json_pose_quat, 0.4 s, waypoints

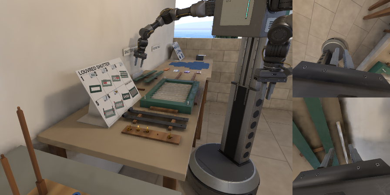R 474 -694 121, 15 -16 -97, 68 -70 22, 47. L 302 380 159, 0 0 -100, 84 -54 0, 15. Base. Camera 1086 835 446, -38 -85 -37, -91 41 0
{"right": {"position": [0.474, -0.694, 0.121], "rotation": [0.105, 0.920, 0.374, 0.040], "gripper": 0.047}, "left": {"position": [0.302, 0.380, 0.159], "rotation": [0.000, -0.876, -0.481, 0.001], "gripper": 0.015}, "base": [0.000, 0.000, 0.000]}

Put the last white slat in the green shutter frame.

{"right": {"position": [0.455, -0.729, 0.059], "rotation": [0.106, 0.920, 0.374, 0.041]}, "base": [0.000, 0.000, -0.001]}
